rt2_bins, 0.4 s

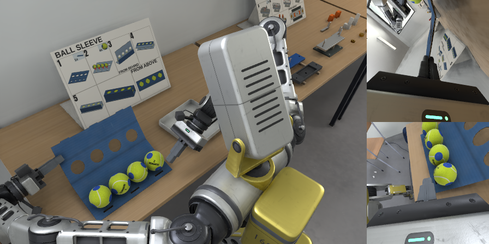R 304 -20 80, 13 73 -67, 99 -17 0, 0. L 537 226 107, -5 -99 11, 83 -11 -55, 2. Base. Camera -110 495 899, 42 -57 -70, -77 -64 6

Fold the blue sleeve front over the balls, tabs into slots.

0 131 121 98 130 128 128 245 128 128 127 128 128 128 254 128 128 128
